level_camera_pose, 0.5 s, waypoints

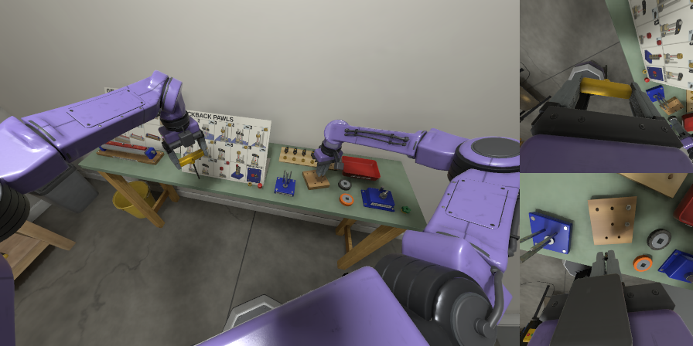R 259 575 495, 0 100 1, 96 0 28, 8. L -221 404 409, -1 100 0, 75 0 66, 83. Base. Camera 690, 0 76 65, 100 0 0
R565644374500600501596500528008 L445601352499600500575500566083 B500500500

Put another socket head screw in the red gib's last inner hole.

R553639351500600500564500577000 L445601352499600500575500566073
